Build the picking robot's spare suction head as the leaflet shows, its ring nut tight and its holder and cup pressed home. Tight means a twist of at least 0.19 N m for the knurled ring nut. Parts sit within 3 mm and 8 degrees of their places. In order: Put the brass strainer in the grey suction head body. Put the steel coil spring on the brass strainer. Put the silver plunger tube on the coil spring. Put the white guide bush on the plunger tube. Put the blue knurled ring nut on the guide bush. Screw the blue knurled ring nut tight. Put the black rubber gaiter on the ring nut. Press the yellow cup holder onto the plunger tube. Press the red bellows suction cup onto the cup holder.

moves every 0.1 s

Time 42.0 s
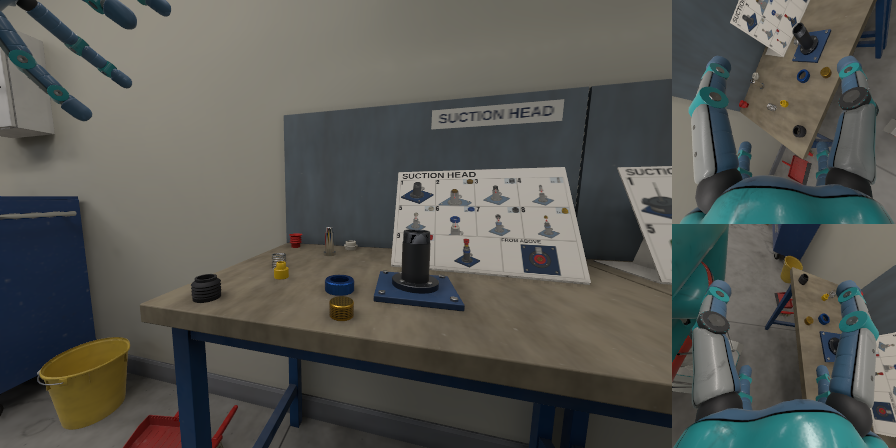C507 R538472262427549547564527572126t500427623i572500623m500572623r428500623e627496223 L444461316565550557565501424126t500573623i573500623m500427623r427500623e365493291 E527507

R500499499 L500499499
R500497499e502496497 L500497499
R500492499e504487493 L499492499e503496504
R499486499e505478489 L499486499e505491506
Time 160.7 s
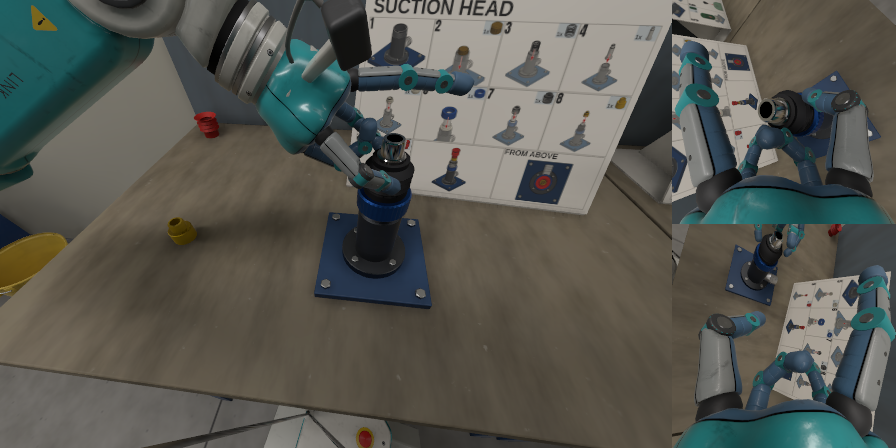C548 R565502296439571536551500586056t500465623i587500615m500534623r517500579e640457219 L510533303576564501501501400054t500535623i588500615m500467625r517500579e406527283 E516548

Lm500498499
Lm500498499
Lm500498499
Lm500497500
Lm500497500
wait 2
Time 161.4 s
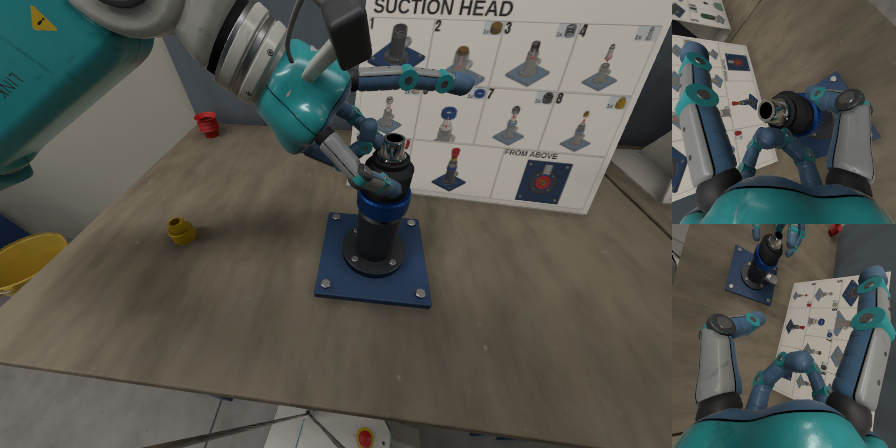C548 R565502296439571536551500586056t500465623i587500615m500534623r517500579e640457219 L510533303577564501501501400062t500538623i588500615m500463624r517500579e406527283 E516548

L489489500
L476479500500500501500
L465474500499498504500
L460473501498495508500e476482508
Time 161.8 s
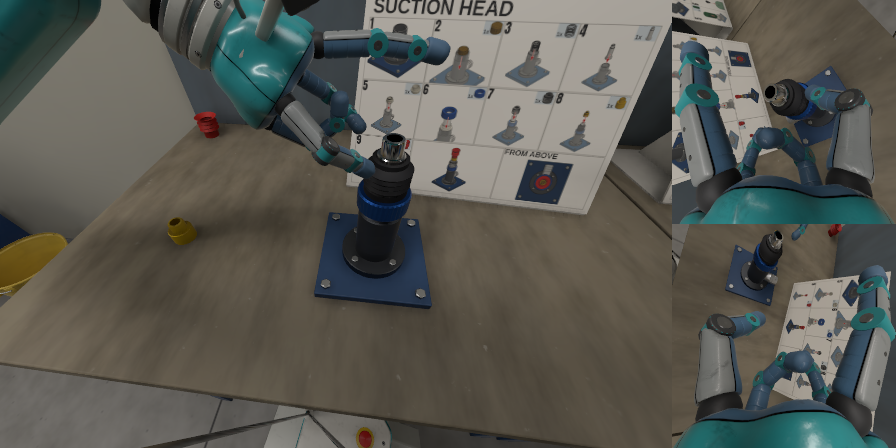C548 R565502296439571536551500586056t500465623i587500615m500534623r517500579e640457219 L502526303575566502502500400062t500538623i588500615m500462624r517500579e399523285 E516548

L456480505496493512500e476479508
L456489508496493513500e476478506
L471495506497495509500
hold
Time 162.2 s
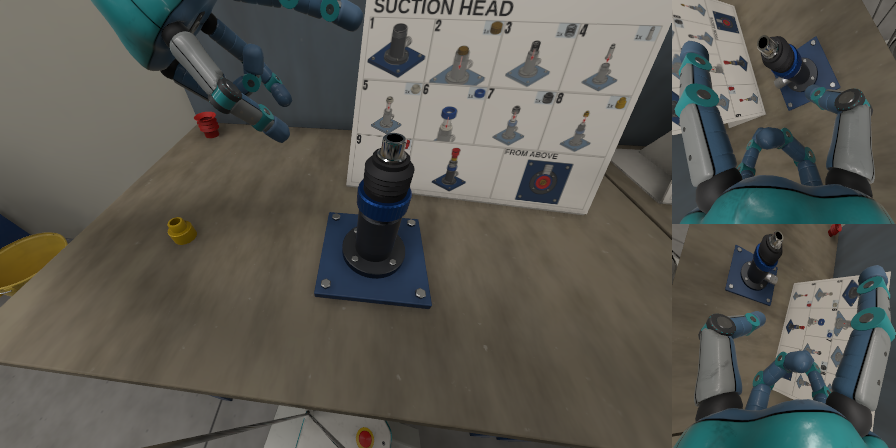C548 R565502296439571536551500586056t500465623i587500615m500534623r517500579e640457219 L485520306563577505512497401063t500538623i588500615m500462624r517500579e390515287 E516548

hold
hold
hold
hold
L480504504498496507500t500496500i476500508m500504499r475500533
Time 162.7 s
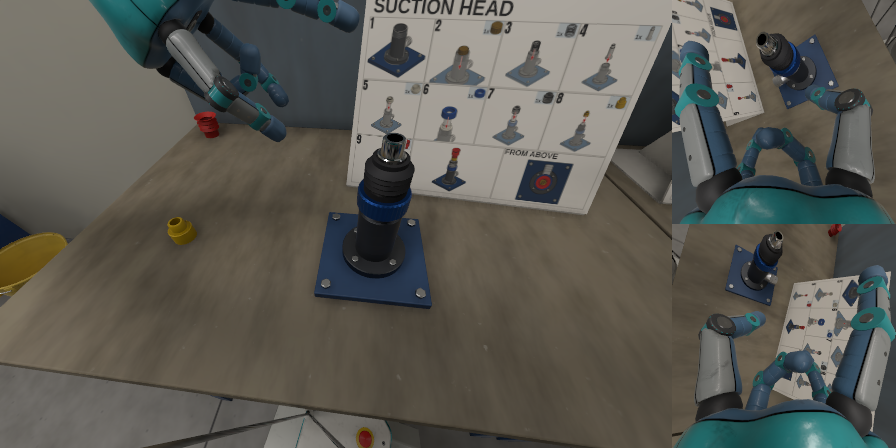C548 R565502296439571536551500586056t500465623i587500615m500534623r517500579e640457219 L485520306563578505512496401063t500538623i588500615m500462624r517500579e390514287 E516548

L460509508496493513500i473500508r449500544
L452513509496491516500
L453517508496491516500i484500502r464500518
L456522506495491516500i487500500m500501500
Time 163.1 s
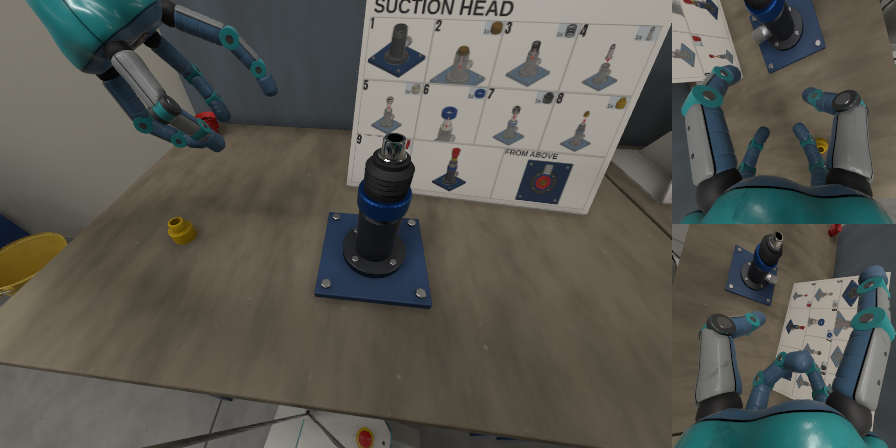C548 R565502296439570536551500586056t500465623i587500615m500534623r517500579e640457219 L466527310545589507525495403055t500534623i561500623m500466623r472500622e379507284 E516548

L458525504495491516500i487500500e483492487
L460528503495491516500i488500500
L462531502496490516500i488500500
L466536501496491516500i488500500
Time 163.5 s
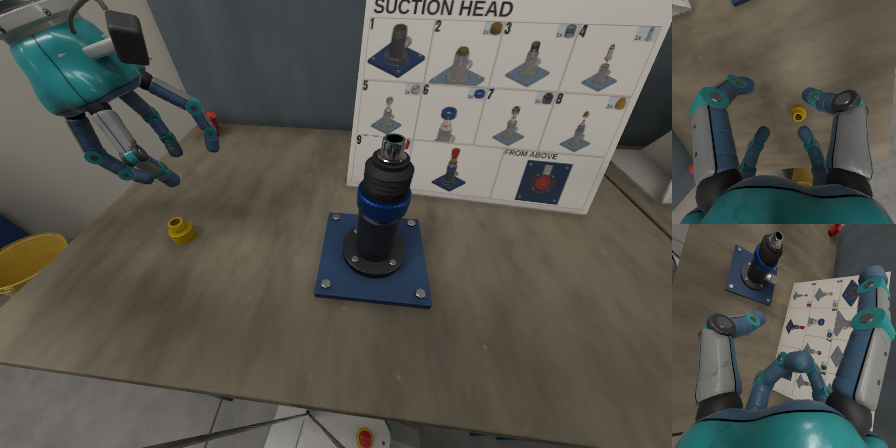C548 R565502296439571536551500586056t500465623i587500615m500534623r517500579e640457219 L448539312522597505540495408055t500534623i547500623m500466623r467500623e372504279 E516548

L471538500496491515500i488500500
L480536499496492514500t500497500i497500500m500504500r504500499
L489530499497494511500t500490498i491500499m500513497r513500497
L496517499498497506500t500499500i498500500m500500501r501500500
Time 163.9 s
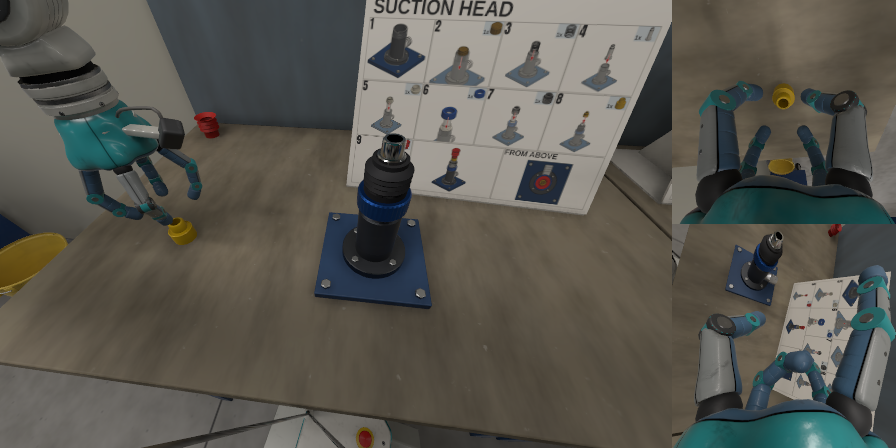C548 R565502296439571536551500586056t500465623i587500615m500534623r517500579e640457219 L438555312502600500551499414048t500531623i537500623m500470622r470500622e373506278 E516548

Lt500503501i496500501m500496501r496500501
Li499500500
Li499500500
Lt500501500
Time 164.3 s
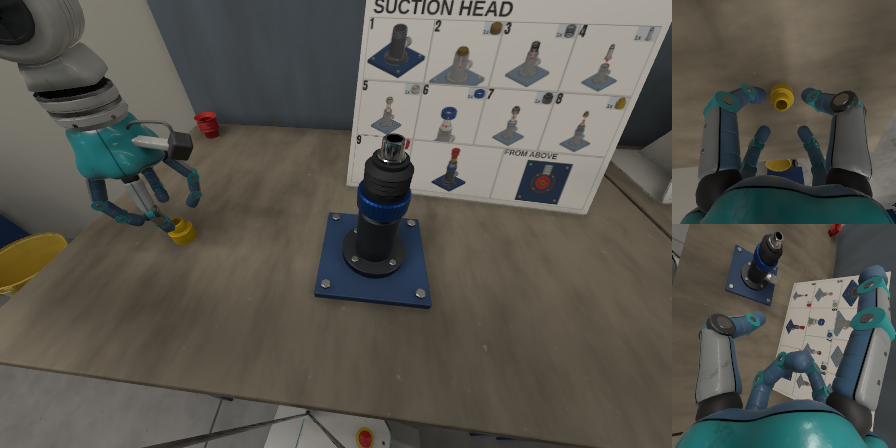C548 R565502296439571536551500586056t500465623i587500615m500534623r517500579e640457219 L438556312500600500552500414054t500534624i534500623m500467623r467500623e374507278 E516548

hold
L499503501
L498512502e501507495
L498519501
L498521501
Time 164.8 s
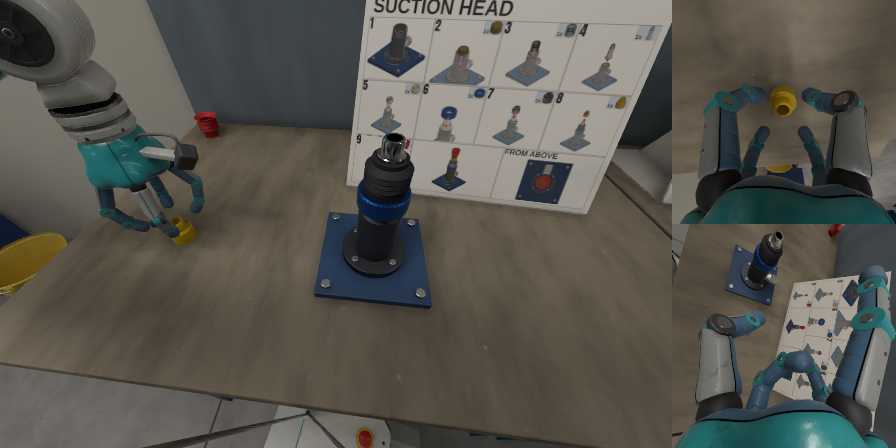C548 R565502296439571536551500586056t500465623i587500615m500534623r517500579e640457219 L437561312500600499552499414054t500534623i534500623m500466623r467500623e374509276 E516548

L499520500
L499517499
L500511499
L500504500
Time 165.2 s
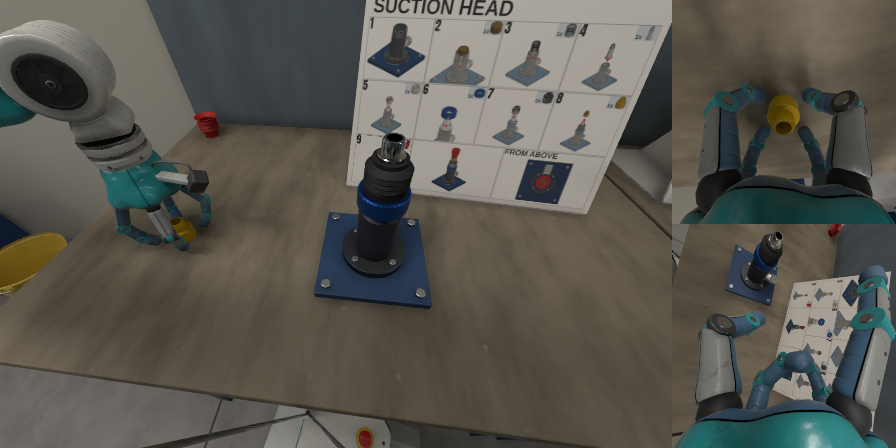C548 R565502296439571536551500586056t500465623i587500615m500534623r517500579e640457219 L437568312500600500552500414054t500534623i534500623m500466623r467500623e375511275 E516548

hold
hold
hold
Lt500491500i492500500m500509500r509500500
Lt500487500i488500500m500513500r512500500
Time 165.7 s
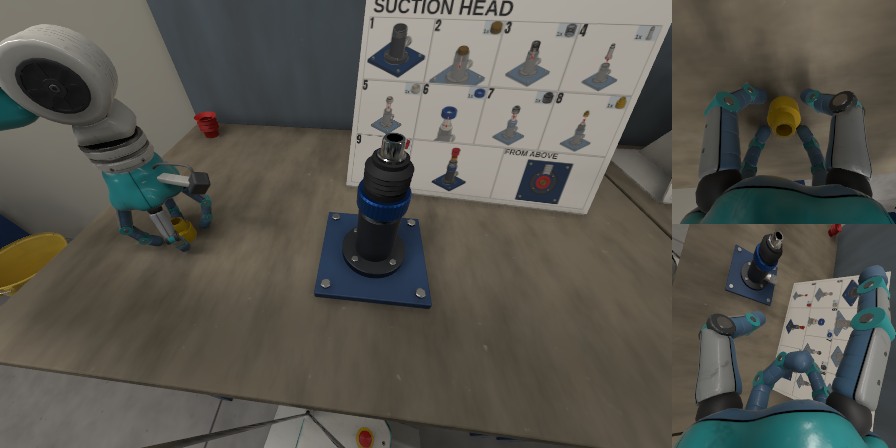C548 R565502296439571536551500586056t500465623i587500615m500534623r517500579e640457219 L437569313500600500552500414047t500530624i531500623m500469624r470500623e375511275 E516548

Lt500487500i488500500m500513500r513500500
Lt500494500i488500500m500511500r511500500
Lt500494500i495500500r506500500
Lt500496498i496500498m500506497r504500498
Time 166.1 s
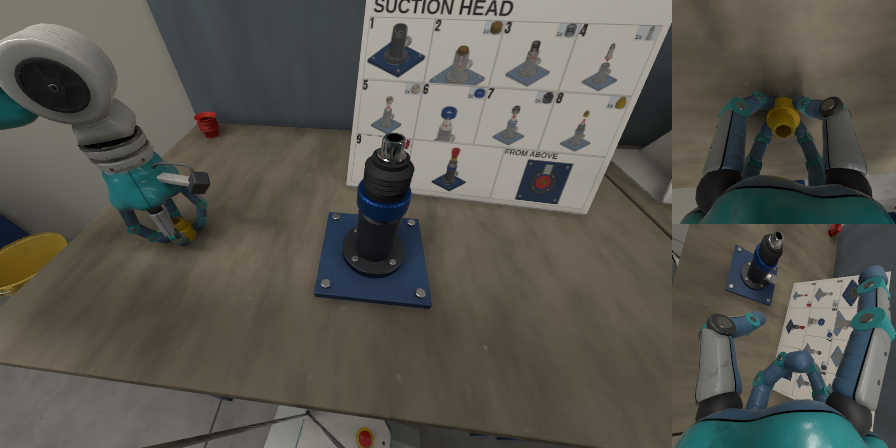C548 R565502296439571536551500586056t500465623i587500615m500534623r517500579e640457219 L437569313500600500552500414030t500521624i523500624m500478625r479500624e375511275 E516548

Lt500489495i487500493m500515492r513500493
Lt500486493i482500491m500519490r517500491
hold
hold
L500492499
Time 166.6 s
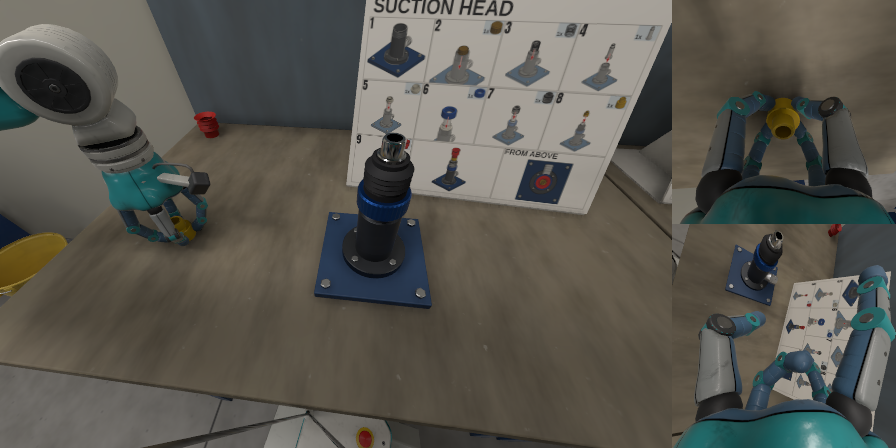C548 R565502296439571536551500586056t500465623i587500615m500534623r517500579e640457219 L437569313500600500552500414028t500520623i522500623m500479623r481500623e375511275 E516548

L500485499
L500477500
L500473500
L500480500
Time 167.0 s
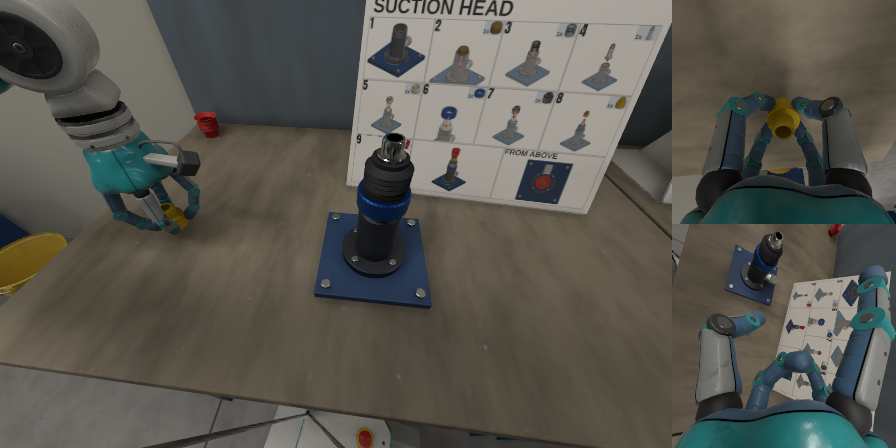C548 R565502296439571536551500586056t500465623i587500615m500534623r517500579e640457219 L437561312500600500552500414028t500520623i522500623m500479623r481500623e374508277 E516548

Le501501500
hold
hold
hold
hold
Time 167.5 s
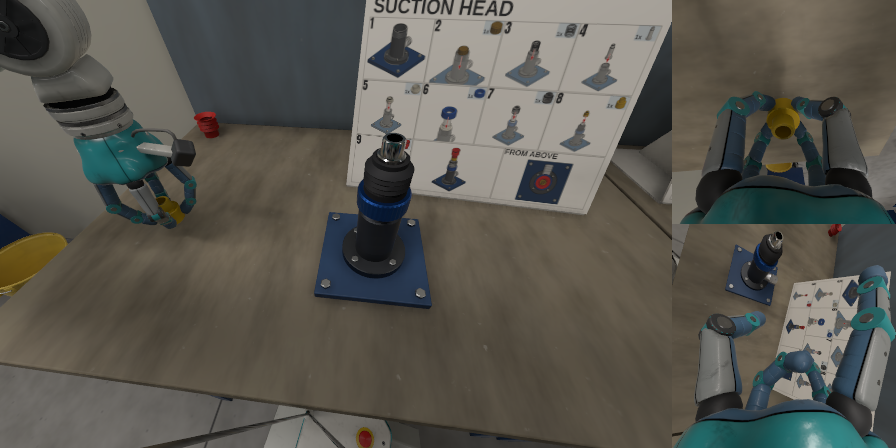C548 R565502296439571536551500586056t500465623i587500615m500534623r517500579e640457219 L437559313500600500552500414028t500520623i522500623m500479623r481500623e374508277 E516548

L510491498
L521483497500501500500
L530474496500502500500e519499525
L536467495500503500500e521487536
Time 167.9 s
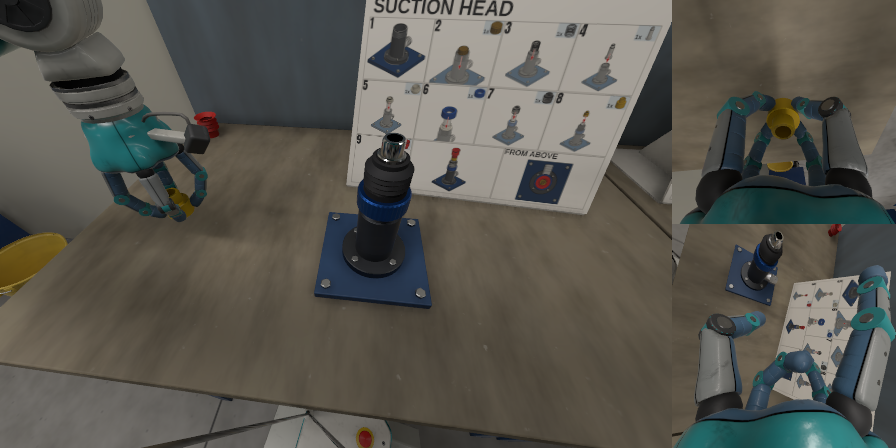C548 R565502296439571536551500586056t500465623i587500615m500534623r517500579e640457219 L445553312500600500551500414028t500520623i522500623m500479623r481500623e379509283 E516548

L538463494500503500500e524476543
L539463494500503500500e527470544
L539463494500503500500t500486493i482500491m501519490e531467542
L539463494t500487494i483500492m501518491e534463539
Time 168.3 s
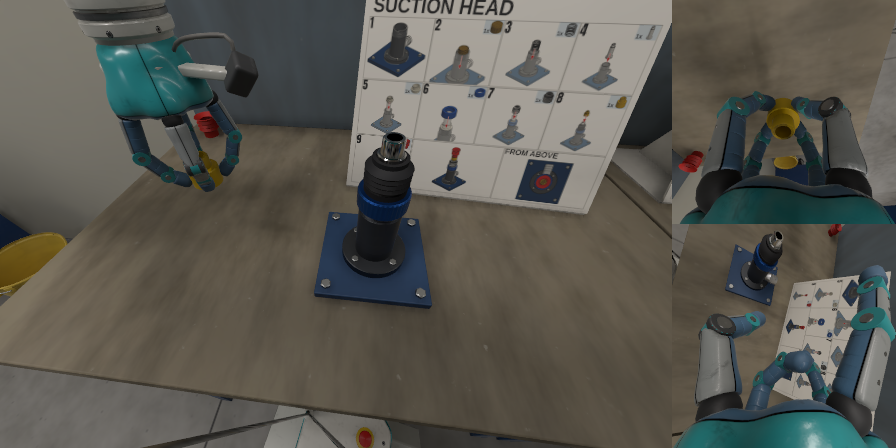C548 R565502296439571536551500586056t500465623i587500615m500534623r517500579e640457219 L461537309500600501547501412028t500520623i522500623m500479623r480500623e391497301 E516548

L540464494499502500500e537460536
L541465494499503500500e541463531
L542466494500503500500e544467525
L543468493500503499500e545471519
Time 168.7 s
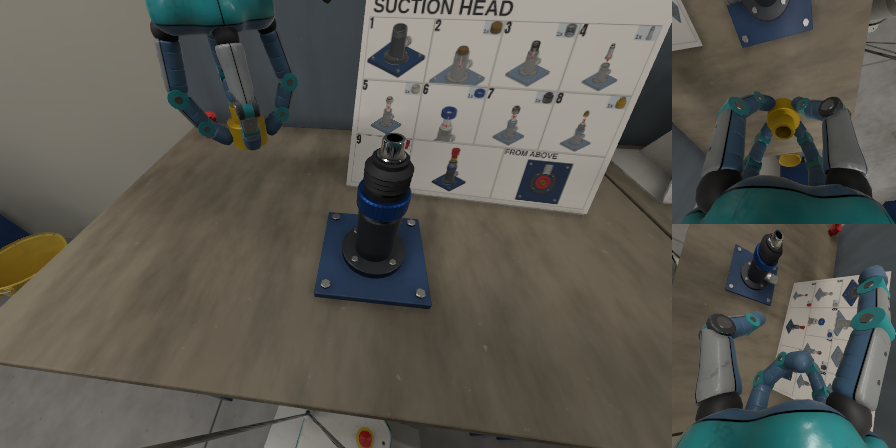C548 R565502296439571536551500586056t500465623i587500615m500534623r517500579e640457219 L479523307499600500544500410028t500520623i521500623m500479623r480500623e408481315 E516548

L545472493500503499500e547469515
L546476493500503500500e548473511
L548483493500502500500e551485505
L548491492500502499500
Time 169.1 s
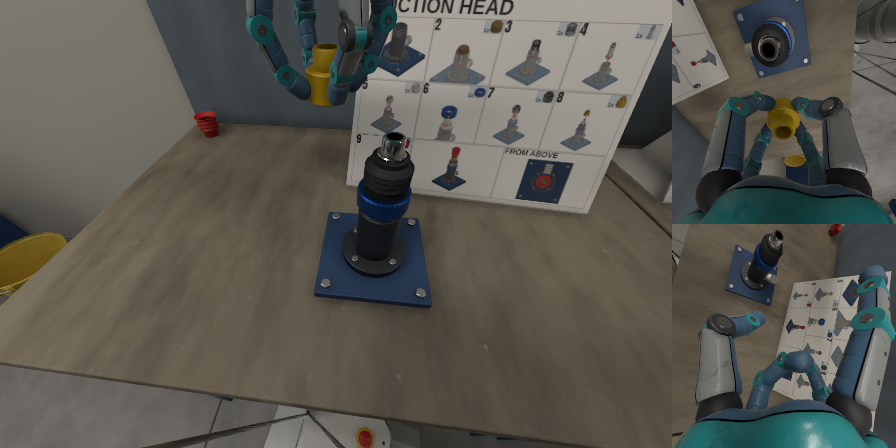C548 R565502296439571536551500586056t500465623i587500615m500534623r517500579e640457219 L499513304500600500540500409028t500520623i521500623m500479623r480500623e429470319 E516548

L540501493500502499500
L528507495500502500500
L515506497
hold
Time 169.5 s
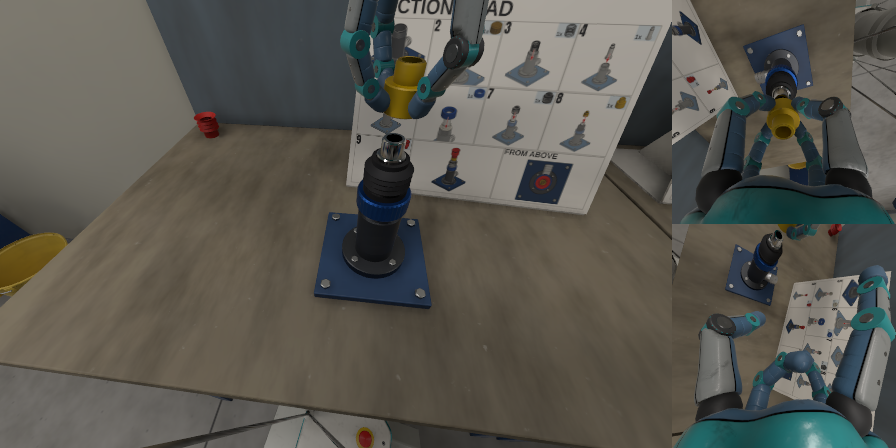C548 R565502296439571536551500586056t500465623i587500615m500534623r517500579e640457219 L512515302499600500538500408028t500520623i521500623m500479623r480500623e442471318 E516548

hold
hold
hold
L498505501
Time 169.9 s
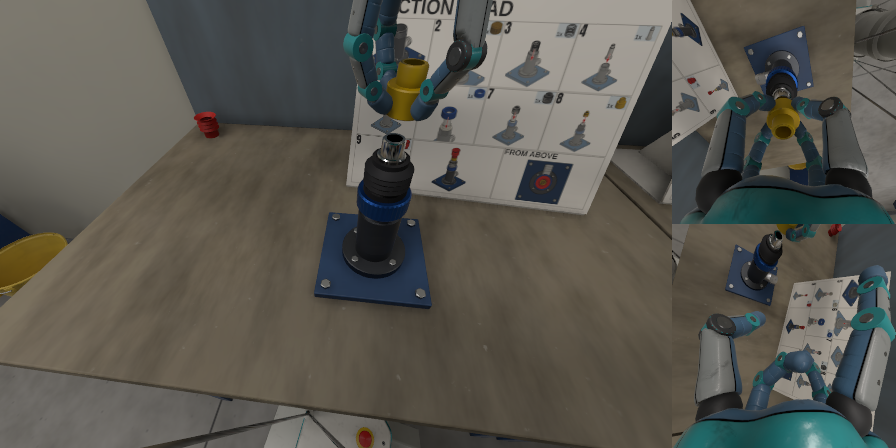C548 R565502296439571536551500586056t500465623i587500615m500534623r517500579e640457219 L512515302500600500538500408028t500520623i521500623m500479623r480500623e442471318 E516548

L497512502
L497517501
L499516500
L500510500i484501493m501518492r515501493
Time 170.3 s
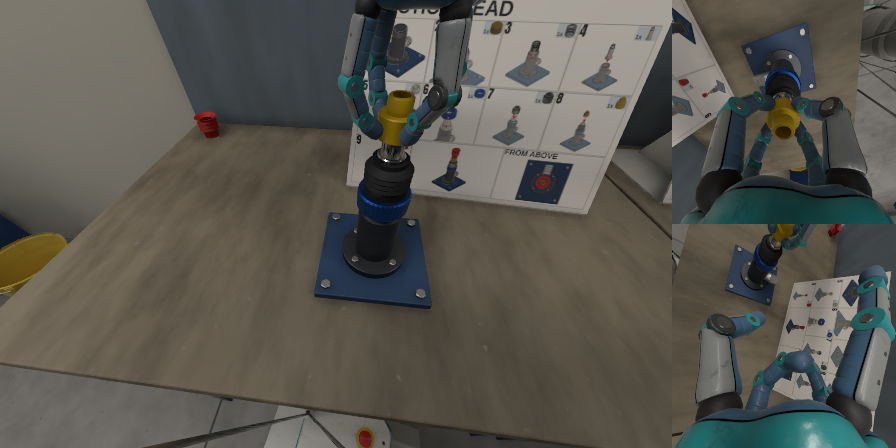C548 R565502296439571536551500586056t500465623i587500615m500534623r517500579e640457219 L511522303500600500538500408028t500520623i521500623m500479623r480500623e441475318 E516548

hold
hold
hold
L500502499t500481490i475501487m501526485r524501487
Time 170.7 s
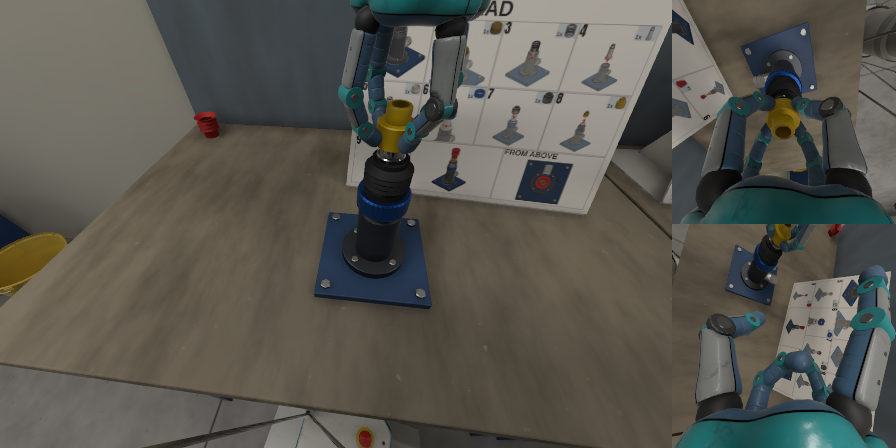C548 R565502296439571536551500586056t500465623i587500615m500534623r517500579e640457219 L511523303500600500538500408028t500520623i522500623m500479623r480500623e441475318 E516548

L500506499t500476485i468501480m501533478r531501480
L499508499t500475484i468501479m501534477r531501479
L499508499i468501479m501534477r531501479
L499509499t500476485i468501479m501534477
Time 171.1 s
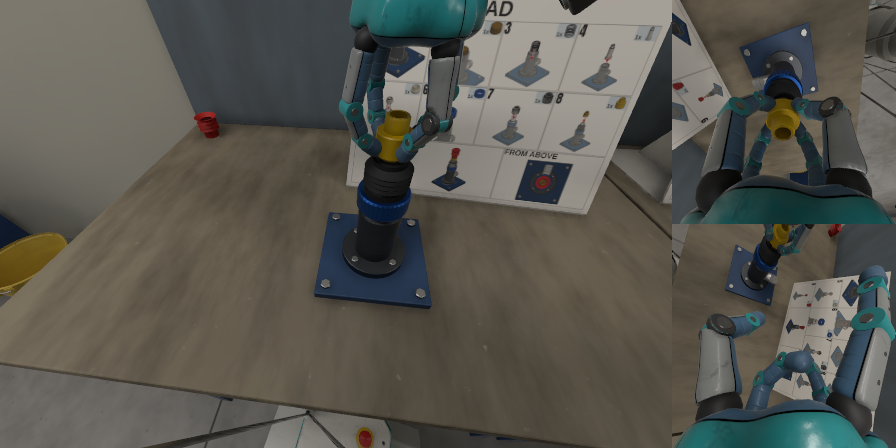C548 R565502296439571536551500586056t500465623i587500615m500534623r517500579e640457219 L511526303500600500538500408026t500519622i521500622m500480623r481500622e441477318 E516548

L499512499t500473483i465501475m501537473r534501476
L499515500t500471480i461500470m500540468r538500469
L499517500t500469477i459500466m500542464r540500465
L498517500
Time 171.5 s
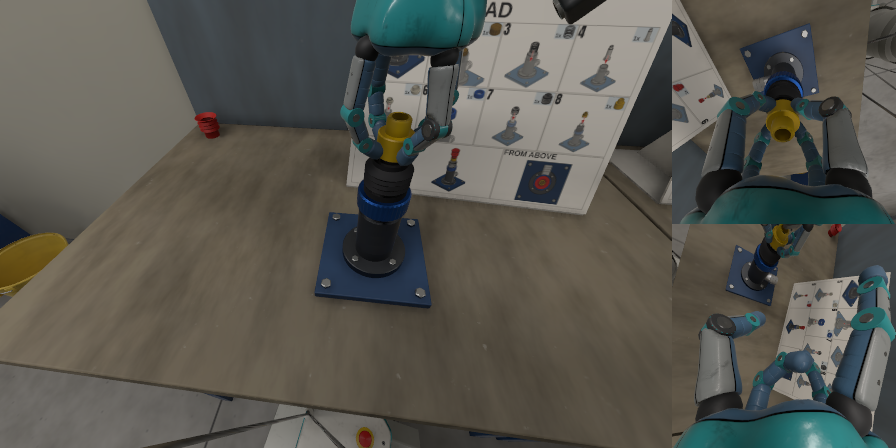C548 R565502296439570536551500586056t500465623i587500615m500534623r517500579e640457219 L512527304501600501538500407026t500519622i521500622m500480622r482500621e441477318 E516548

Lr540500466
Lt500469478m500542465
hold
L498515500
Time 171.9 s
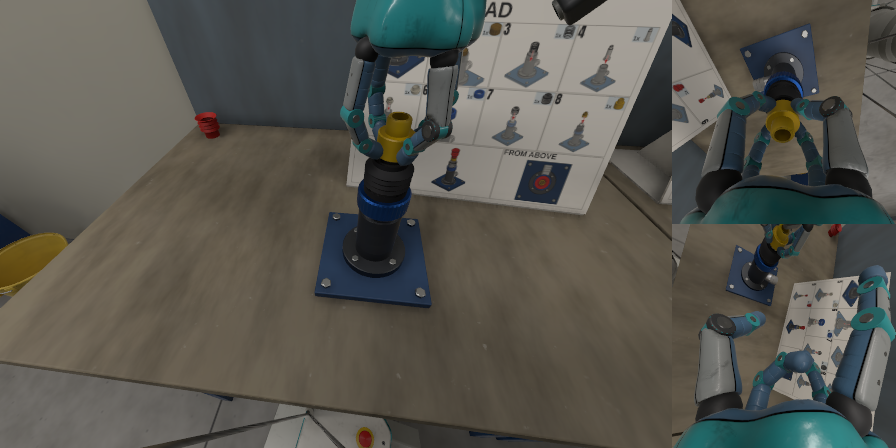C548 R565502296439570536551500586056t500465623i587500615m500534623r517500579e640457219 L512527304501600501538500407026t500519622i521500621m500480622r482500621e441477318 E516548

L498510500
L498504500
L499499500
L499495500
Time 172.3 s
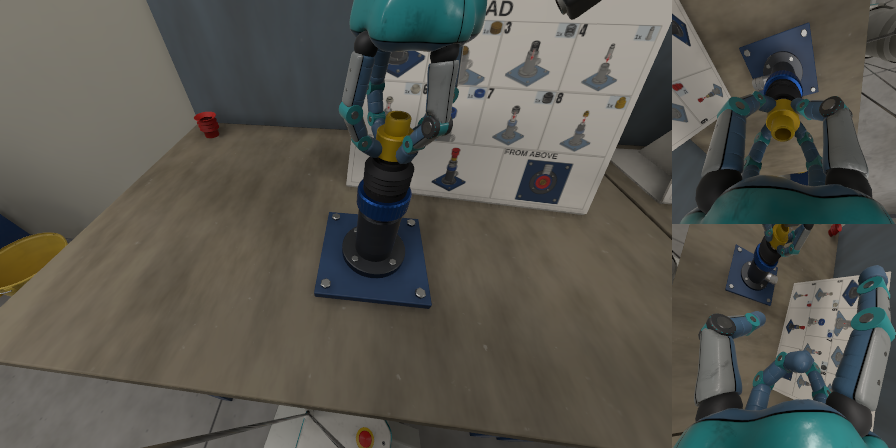C548 R565502296439571536551500586056t500465623i587500615m500534623r517500579e640457219 L511526303500600500538500407026t500519622i521500622m500480622r481500622e441477318 E516548

L499494500
Lt500473483i464500474m500537472r535500473
Lt500474484i465500476m500536474r534500475
Lt500471481i462500471m500539469r538500470
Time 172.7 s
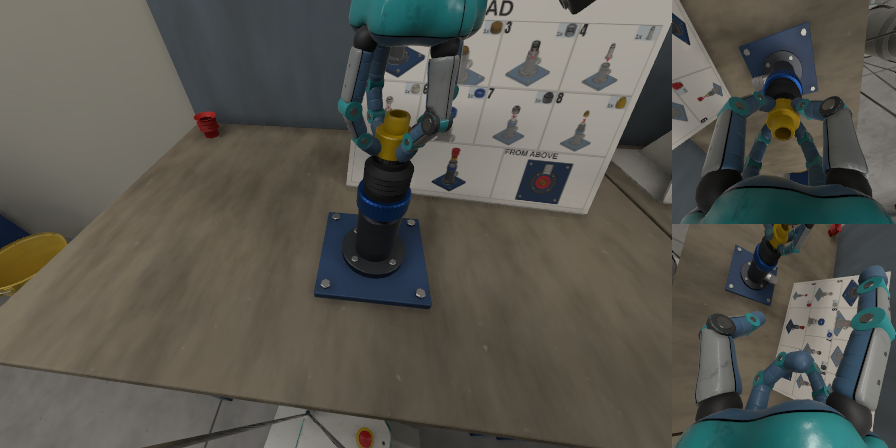C548 R565502296439571536551500586056t500465623i587500615m500534623r517500579e640457219 L511525303500600500538500408026t500519622i521500622m500480622r481500622e441476318 E516548

Lt500476485i467500478m500534477r532500477
L500498499t500491496i487500494m500513494r513500494
L500499499t500501500i501500500m500499500r499500500
Lt500502500i502500500m500498500r498500500
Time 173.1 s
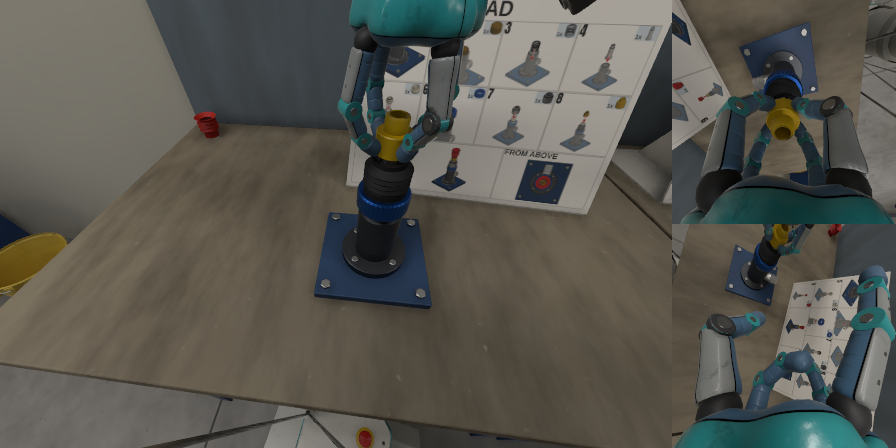C548 R565502296439571536551500586056t500465623i587500615m500534623r517500579e640457219 L511525303500600500538500408029t500520622i522500622m500479623r480500622e441477318 E516548

Lt500503500i503500500m500498500r497500500
Lt500504500i503500500m500497500r497500500
Lt500511500i511500500m500489500r488500500
Li509500500m500490500
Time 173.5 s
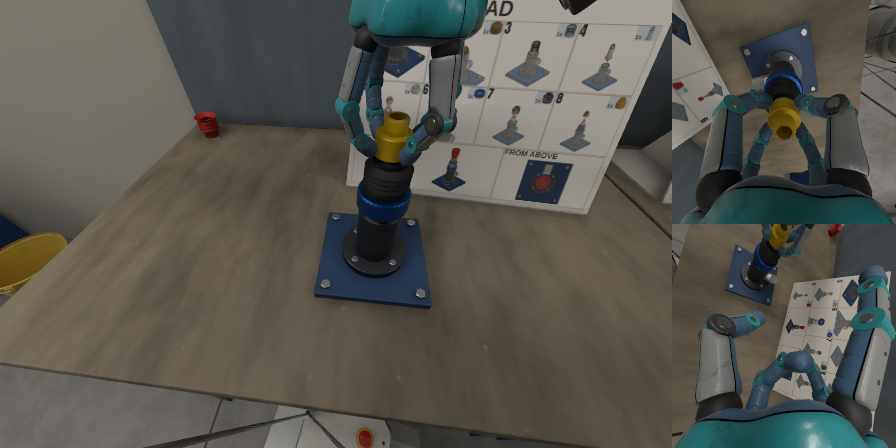C548 R565502296439571536551500586056t500465623i587500615m500534623r517500579e640457219 L511525303500600500538500408038t500526623i526500623m500474623r475500623e441476318 E516548

hold
hold
L499484499
L498468501
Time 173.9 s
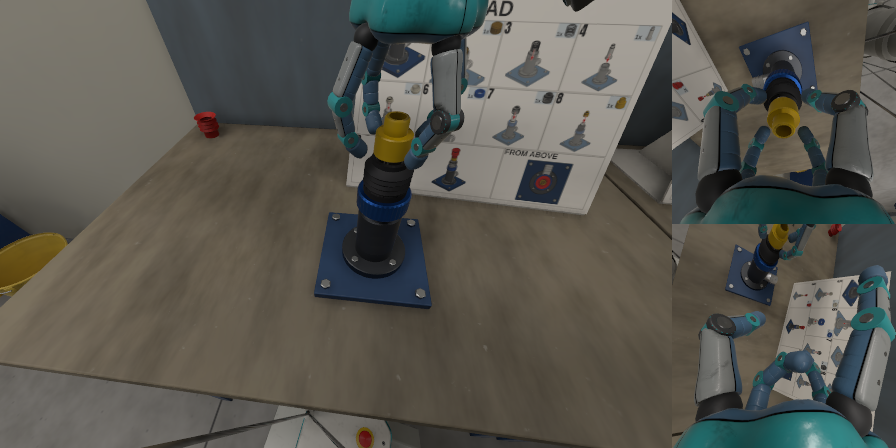C548 R565502296439571536551500586056t500465623i587500615m500534623r517500579e640457219 L511523303500600500538500408053t500533623i533500623m500467623r467500623e441475318 E516548

L489461509503498497500
L478463517505495494500
L466474525506493493500
L459487531507493492500
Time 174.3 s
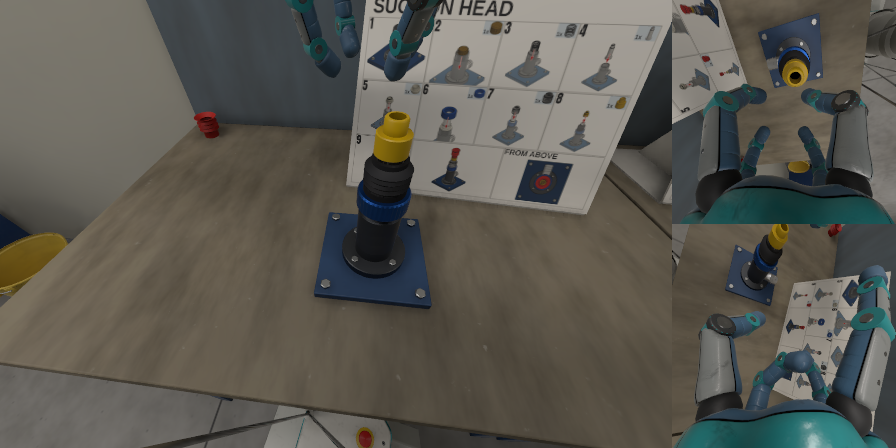C548 R565502296439570536551500586056t500465623i587500615m500534623r517500579e640457219 L503509310507600506544503410053t500533623i533500623m500467623r466500623e429467320 E516548

L456497534507493492500
L455502535507492492500
L455505535507492492500
L456507535508493492500
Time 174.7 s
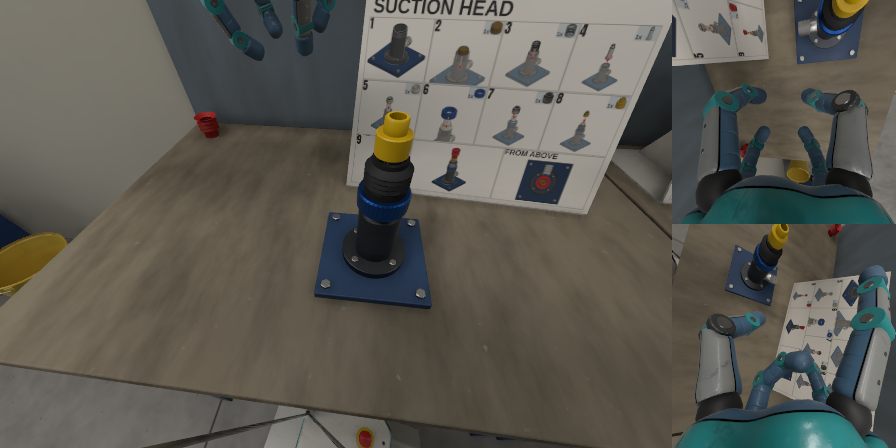C548 R565502296439570536551500586056t500465623i587500615m500534623r517500579e640457219 L484509325518597518554506416053t500533623i533500623m500467623r466500623e403468315 E516548

L456509535508493492500
L456510534508492492500
L457511534507492492500
L457513534507492492500
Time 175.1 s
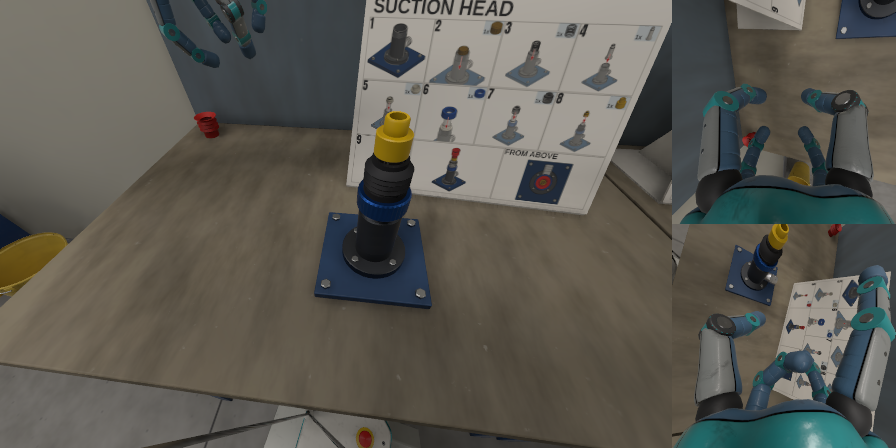C548 R565502296439570536551500586056t500465623i587500615m500534623r517500579e640457219 L466514341527591531564507423053t500533623i533500623m500467623r466500623e382470304 E516548

L457515535508492492500
L458515534508493492500
L458516534508493492500
L459518534508492492500
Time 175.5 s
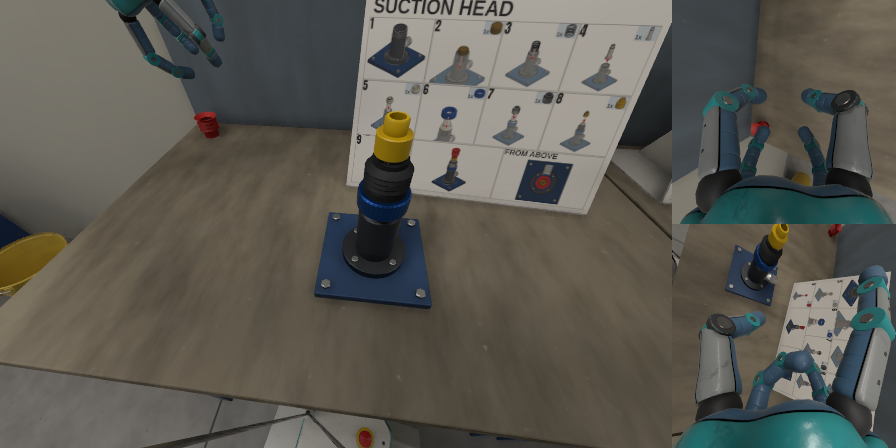C548 R565502296439570536551500586056t500465623i587500615m500534623r517500579e640457219 L448520356533584544572508431053t500533623i533500623m500467623r466500623e370470293 E516548

L460520533507492492500
L460521534507492492500
L461522534508492492500
L463524534508493492500
